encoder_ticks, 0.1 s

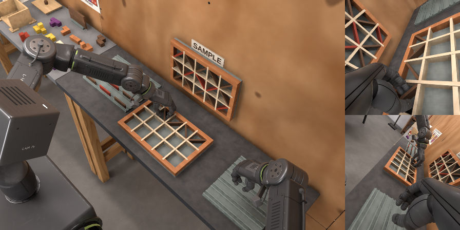R joints 96 64 -97 95 123 -66 -56, 500 -253 130, 0 0 -100, 17 99 0, 14, tips 13 26 104, 20 53 105, 5 53 105, -9 33 55, -17 33 50. L joints 96 44 -117 93 91 -28 3, 579 147 28, 3 -3 -100, -70 71 -4, 16, tips 13 -26 105, 20 -53 105, 6 -55 105, -8 -33 54, -18 -33 50. Torso joints 701. Base. Camera 41 -435 995, 45 45 -78, 71 -70 0
3142,2780,946,3133,3445,1301,1405,14,13,26,104,20,53,105,5,53,105,-9,33,55,-17,33,50,3141,2553,717,3106,3086,1734,2083,16,13,-26,105,20,-53,105,6,-55,105,-8,-33,54,-18,-33,50,701,0,0,2048

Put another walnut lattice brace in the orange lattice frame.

3143,2782,946,3136,3444,1302,1407,14,13,26,104,19,52,105,5,53,105,-9,33,55,-18,33,50,3172,2583,726,3114,3098,1698,2099,18,12,-25,105,20,-53,105,6,-60,106,-8,-33,54,-17,-33,49,701,0,0,2048
